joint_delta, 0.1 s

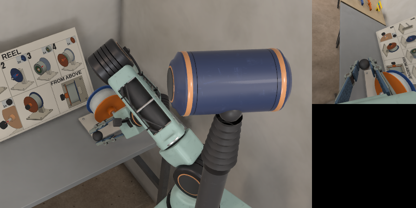R joints -10 52 -44 134 118 72 -40, 484 -75 868, 62 34 -71, 77 -7 64, 34. Torso joints 380. Base. Camera -378 739 2218, 43 -56 -71, -75 -66 7

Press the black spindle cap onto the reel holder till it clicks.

R503509481504507522407490 B500500500
